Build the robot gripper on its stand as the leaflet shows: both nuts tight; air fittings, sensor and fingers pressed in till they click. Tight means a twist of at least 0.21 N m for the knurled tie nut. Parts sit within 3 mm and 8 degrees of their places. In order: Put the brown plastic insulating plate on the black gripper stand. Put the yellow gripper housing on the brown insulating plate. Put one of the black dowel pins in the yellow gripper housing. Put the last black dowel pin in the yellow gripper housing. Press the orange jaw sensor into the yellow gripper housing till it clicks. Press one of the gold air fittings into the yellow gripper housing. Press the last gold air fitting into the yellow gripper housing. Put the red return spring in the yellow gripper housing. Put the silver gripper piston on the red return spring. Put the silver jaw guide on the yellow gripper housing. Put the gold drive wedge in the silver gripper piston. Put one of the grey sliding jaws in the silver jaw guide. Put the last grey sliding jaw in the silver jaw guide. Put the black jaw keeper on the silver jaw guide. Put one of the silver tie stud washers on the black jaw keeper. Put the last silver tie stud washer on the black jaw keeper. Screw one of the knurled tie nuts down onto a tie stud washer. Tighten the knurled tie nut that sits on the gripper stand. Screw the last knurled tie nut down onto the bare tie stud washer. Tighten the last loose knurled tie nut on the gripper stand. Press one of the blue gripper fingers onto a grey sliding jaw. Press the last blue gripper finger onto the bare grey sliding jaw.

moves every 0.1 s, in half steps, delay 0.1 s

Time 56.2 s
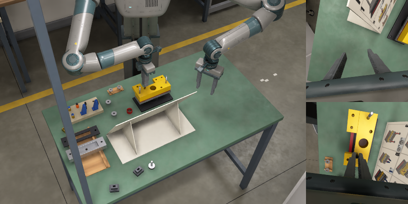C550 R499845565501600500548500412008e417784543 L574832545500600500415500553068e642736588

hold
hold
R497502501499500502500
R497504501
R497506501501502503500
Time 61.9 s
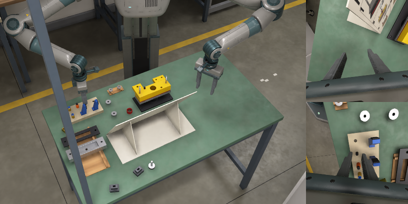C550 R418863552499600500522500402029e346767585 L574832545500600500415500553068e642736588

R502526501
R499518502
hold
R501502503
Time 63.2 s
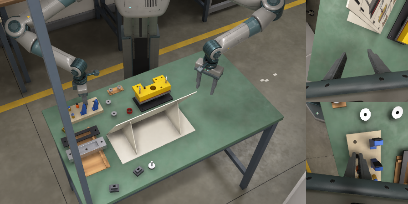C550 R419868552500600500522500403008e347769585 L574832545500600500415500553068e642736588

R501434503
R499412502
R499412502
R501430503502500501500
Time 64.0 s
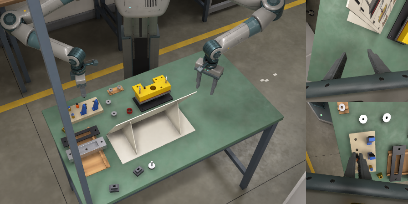C550 R419851552500600500522500402008e344762586 L574832545500600500415500553068e642736588

hold
R514494504
R531490507
R563482512e535518453
R593476516e555528431
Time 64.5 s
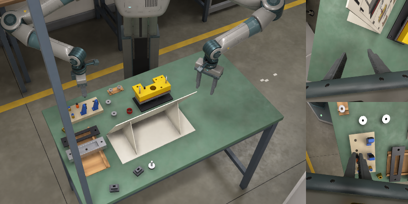C550 R420850552500600500522500402008e345762585 L574831545500600500415500553068e642736588

R623470520e578538409
R640464523
R649462524
R652462526
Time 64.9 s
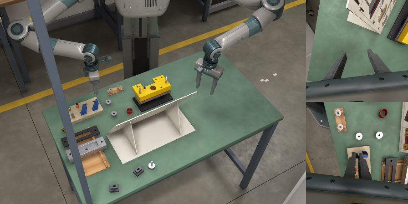C550 R438846555500600500522500402008e356768572 L574832545500600500415500553068e642736588

R654462527
R654460527
R654460527499498497500e664524412
R652462526
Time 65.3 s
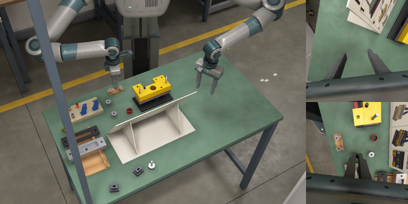C550 R463840559500600500522500402008e379776555 L574832545500600500415500553068e642736588

R654468527e670502429
R654478527e673486436
R652504526e669494454
R646528524
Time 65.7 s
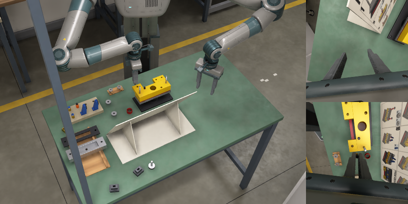C550 R489835563500600500523500403008e407777542 L574832545500600500415500553068e642736588

R636546523
R620548521
R592540518
R563528512
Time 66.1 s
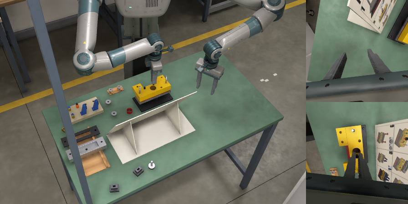C550 R512841566500600500523500403008e432780540 L575832545500600500415500553068e642736588

R534516506
hold
hold
hold
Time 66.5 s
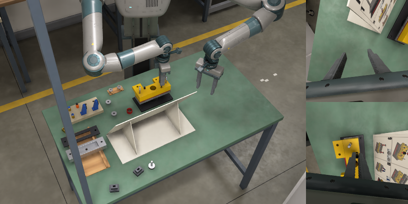C550 R521845567501600500523500403008e440783541 L575832545500600500415500553068e642736588

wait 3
R496498502
hold
hold
R493500503499500502500
R493502503
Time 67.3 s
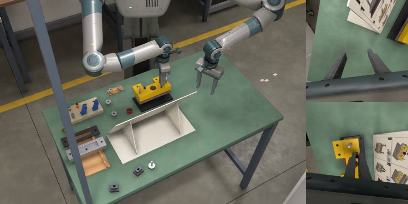C550 R521845567501600500523500403008e440783541 L575832545500600500415500553068e642736588

R496506502
R496506502
R497508501
R497508501
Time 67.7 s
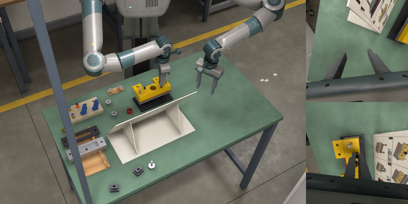C550 R520846568500600500523500403008e440783542 L575832545500600500415500553068e642736588

R499512502
R498516503
R496520502
R496522502
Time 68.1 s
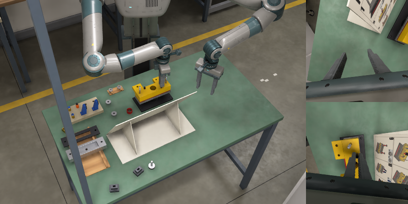C550 R521847568500600500523500403008e440784542 L575832545500600500415500553068e642736588

R496518502
R496514502
hold
hold
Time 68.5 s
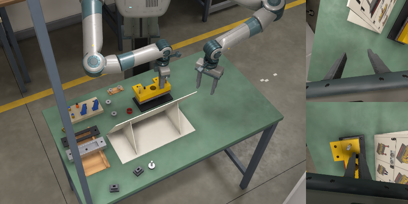C550 R521851568500600499523499403008e439786543 L575832545500600500415500553068e642736588

hold
R496500502500498500514
R496500502500498500511
hold
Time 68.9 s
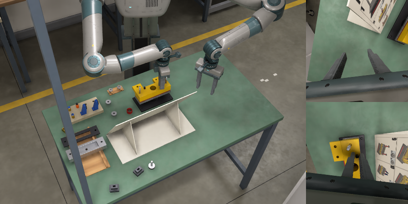C550 R520851568500600500523500403023e439786543 L575832545500600500415500553068e642736588

R499498502500500500500
R497496501
R493484500
R484468500500502500500
R456446495
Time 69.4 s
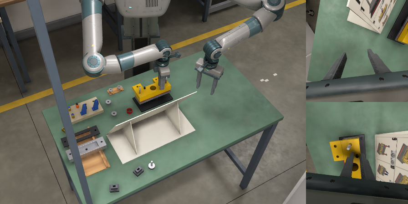C550 R520851567500600500523500403019e439786543 L575832545500600500415500553068e642736588

R426430488500506500500
R390424481500508500500
R366430478500510500500
R349448475502510501500
